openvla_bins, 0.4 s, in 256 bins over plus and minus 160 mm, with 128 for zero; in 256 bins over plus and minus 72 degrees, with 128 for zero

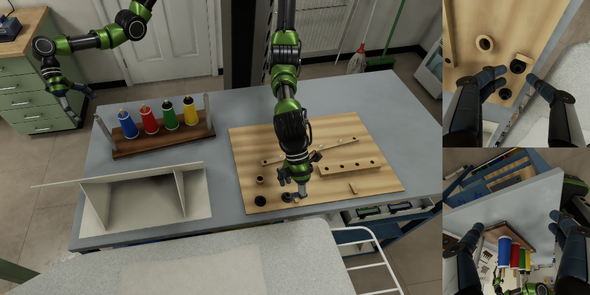R -543 -163 1046, 45 58 68, 13 -79 60, 110, tips 0 -65 146, 12 62 147, -12 63 147. L 217 127 827, 3 60 80, 42 72 -56, 32, tips 0 25 146, 12 -24 146, -12 -24 146. Base. Camera 813, -4 -60 -80

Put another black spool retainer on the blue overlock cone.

128 128 128 128 128 128 223 128 128 128 128 128 128 128 128 128 129 139 140 128 128 128 65 128 128 128 128 128 128 128 128 128 128 128 128
